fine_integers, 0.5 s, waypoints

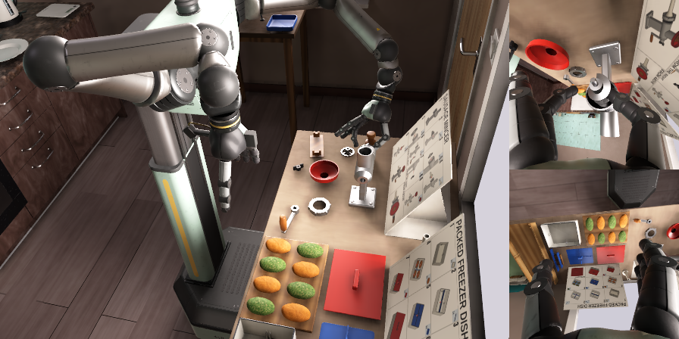R 308 -452 475, 0 0 -100, 0 100 0, 126, tips 0 -75 145, 23 74 147, 0 74 147, -23 74 147. L 537 83 153, -21 -61 -76, 94 -35 2, 43, tips 0 28 143, 23 -96 135, 0 -33 146, -23 -98 133. Base. Camera 619 -1113 1154, -28 69 -67, 96 27 -11
30832,-45237,47538,16,-31408,-12,12610,0,-7530,14509,2303,7362,14674,0,7362,14674,-2303,7362,14674,53739,8260,15267,21598,14845,-7724,4262,0,2774,14326,2303,-9579,13504,0,-3258,14638,-2303,-9793,13284,0,0,0

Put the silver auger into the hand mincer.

30974,-45265,47496,11,-31404,-23,12610,0,-7528,14510,2303,7361,14675,0,7360,14675,-2303,7360,14675,54341,8699,15178,21053,15229,-7615,7035,0,5485,14405,2303,-10185,13001,0,-3365,14633,-2303,-10244,12918,36,-15,-8
